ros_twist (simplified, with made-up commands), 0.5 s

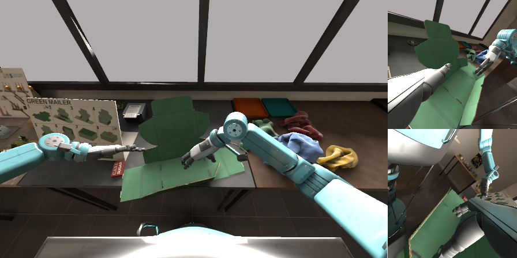R 359 -24 971, 5 1 -100, -20 98 0, 96, tips 15 -12 123, 21 106 124, 4 106 125. L 325 250 994, -55 -68 -49, -84 46 30, 28, tips 56 -104 74, 26 -140 101, 4 -153 102. Base. Head 0 49. Camera 118 0 1453, 66 0 -75, 0 -100 0

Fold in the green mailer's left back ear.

right_twist: {linear: {x: 0.047, y: 0.055, z: -0.040}, angular: {x: 0.01, y: -0.03, z: 0.08}}
right_gripper: {position: 0.096}
right_thumb: {thumb_x: 0.000, thumb_y: 0.000, thumb_z: 0.000}
right_index: {index_x: 0.000, index_y: 0.000, index_z: 0.000}
right_middle: {middle_x: 0.000, middle_y: 0.000, middle_z: 0.000}
left_twist: {linear: {x: 0.006, y: 0.031, z: 0.018}, angular: {x: -0.20, y: 0.44, z: 0.39}}
left_gripper: {position: 0.028}
left_thumb: {thumb_x: 0.000, thumb_y: 0.000, thumb_z: 0.000}
left_index: {index_x: 0.000, index_y: 0.000, index_z: 0.000}
left_middle: {middle_x: 0.000, middle_y: 0.000, middle_z: 0.000}
cmd_vel: {linear: {x: 0.000, y: 0.000}, angular: {z: 0.000}}
head: {pan: 0.00, tilt: 0.00}
